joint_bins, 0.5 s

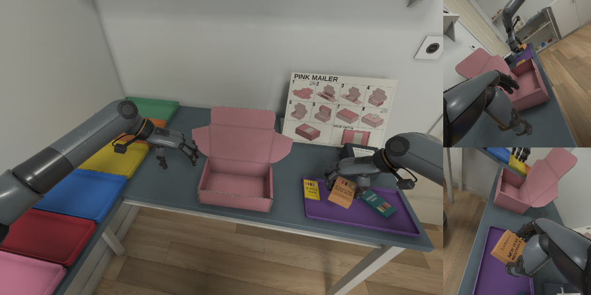R joints 46 74 -52 95 102 -57 -40, 584 -298 879, -4 -8 -100, 46 88 -9, 54, tips 17 13 124, 27 82 124, 6 83 124, -16 83 121. L joints 33 59 -25 97 102 -69 -50, 581 217 923, 4 -16 -99, -24 96 -17, 80, tips 17 2 124, 28 -95 125, 6 -95 125, -17 -95 121. Torso joints 640. Base. Head 9 41. Camera 134 12 1403, 74 11 -66, 15 -99 0

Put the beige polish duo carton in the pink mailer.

152 111 120 131 126 114 129 102 128 128 128 128 128 128 128 128 128 128 128 128 130 130 126 128 131 130 128 212 128 128 128 128 128 128 128 128 128 128 128 128 127 128 128 128 128 128
